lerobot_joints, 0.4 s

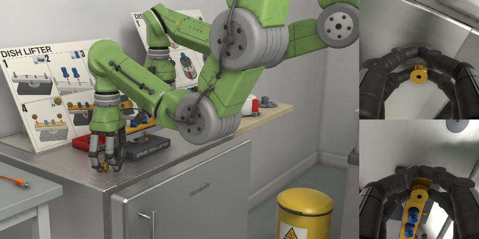R joints -9 -11 69 49 129 136 -50, 510 -132 91, 0 0 -100, -99 -14 0, 0, tips 18 -4 145, 18 6 145, -18 17 146, -18 -17 146. L joints -11 8 9 93 124 143 59, 480 120 17, 0 -1 -100, -25 97 -1, 0, tips 18 4 145, 18 -6 146, -18 -17 146, -18 17 146. Torso joints 777. Base. Camera -213 927 422, 51 -82 -27, -85 -53 1
{"right_j1.pos": -8.7, "right_j2.pos": -10.9, "right_j3.pos": 68.7, "right_j4.pos": 49.1, "right_j5.pos": 129.2, "right_j6.pos": 135.6, "right_j7.pos": -50.2, "right_grip.pos": 0, "right_thumb_x.pos": 18.4, "right_thumb_y.pos": -4.5, "right_thumb_z.pos": 145.3, "right_index_x.pos": 18.4, "right_index_y.pos": 5.6, "right_index_z.pos": 145.5, "right_middle_x.pos": -18.4, "right_middle_y.pos": 17.4, "right_middle_z.pos": 146.2, "right_ring_x.pos": -18.4, "right_ring_y.pos": -17.4, "right_ring_z.pos": 146.2, "left_j1.pos": -10.8, "left_j2.pos": 7.9, "left_j3.pos": 9.1, "left_j4.pos": 93.5, "left_j5.pos": 124.1, "left_j6.pos": 143.0, "left_j7.pos": 59.1, "left_grip.pos": 0, "left_thumb_x.pos": 18.3, "left_thumb_y.pos": 3.7, "left_thumb_z.pos": 145.1, "left_index_x.pos": 18.4, "left_index_y.pos": -6.4, "left_index_z.pos": 145.5, "left_middle_x.pos": -18.4, "left_middle_y.pos": -17.5, "left_middle_z.pos": 145.8, "left_ring_x.pos": -18.4, "left_ring_y.pos": 17.3, "left_ring_z.pos": 145.8, "t1.pos": 777.4, "forward.pos": 0.0, "left.pos": 0.0, "turn_left.pos": 0.0}

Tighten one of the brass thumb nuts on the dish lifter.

{"right_j1.pos": -9.4, "right_j2.pos": -12.1, "right_j3.pos": 64.4, "right_j4.pos": 57.4, "right_j5.pos": 125.0, "right_j6.pos": 141.0, "right_j7.pos": -17.5, "right_grip.pos": 0, "right_thumb_x.pos": 18.4, "right_thumb_y.pos": 11.1, "right_thumb_z.pos": 137.4, "right_index_x.pos": 18.4, "right_index_y.pos": -16.6, "right_index_z.pos": 132.3, "right_middle_x.pos": -18.4, "right_middle_y.pos": -8.3, "right_middle_z.pos": 134.6, "right_ring_x.pos": -18.4, "right_ring_y.pos": 8.8, "right_ring_z.pos": 134.5, "left_j1.pos": -10.9, "left_j2.pos": 7.7, "left_j3.pos": 9.2, "left_j4.pos": 93.7, "left_j5.pos": 124.0, "left_j6.pos": 143.1, "left_j7.pos": 59.1, "left_grip.pos": 0, "left_thumb_x.pos": 18.3, "left_thumb_y.pos": -11.3, "left_thumb_z.pos": 137.1, "left_index_x.pos": 18.4, "left_index_y.pos": 16.7, "left_index_z.pos": 132.5, "left_middle_x.pos": -18.4, "left_middle_y.pos": 7.4, "left_middle_z.pos": 134.8, "left_ring_x.pos": -18.4, "left_ring_y.pos": -7.4, "left_ring_z.pos": 134.9, "t1.pos": 777.5, "forward.pos": 0.0, "left.pos": -0.1, "turn_left.pos": 0.0}
